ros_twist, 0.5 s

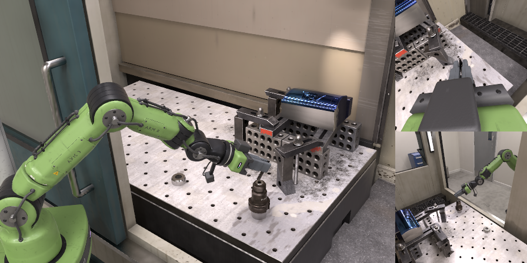R 639 146 177, 84 20 -50, 23 -97 0, 9. Camera 409 -822 838, 5 87 -48, 99 -9 -6

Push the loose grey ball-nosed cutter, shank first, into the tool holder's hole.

twist: {linear: {x: 0.001, y: 0.000, z: -0.014}, angular: {x: 0.00, y: 0.00, z: 0.00}}
gripper: {position: 0.000}
